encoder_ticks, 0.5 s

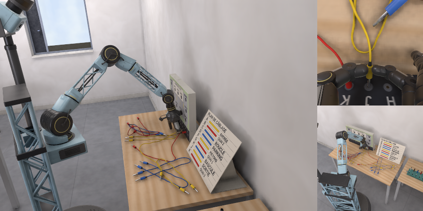R joints -17 50 -31 95 37 34 -102, 820 -73 30, 18 -7 -98, 35 94 0, 5, tips 0 -16 158, 30 95 176, 0 13 161, -30 95 176. Torso joints 470. Base. Camera -82 -1439 888, 45 81 -37, 86 -51 -7
1856,2613,1699,3131,2467,2431,893,5,0,-16,158,30,95,176,0,13,161,-30,95,176,470,0,0,2048

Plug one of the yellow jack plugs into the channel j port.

1858,2589,1711,3156,2467,2381,860,0,0,-2,150,30,95,176,0,-8,147,-30,95,177,470,0,0,2048
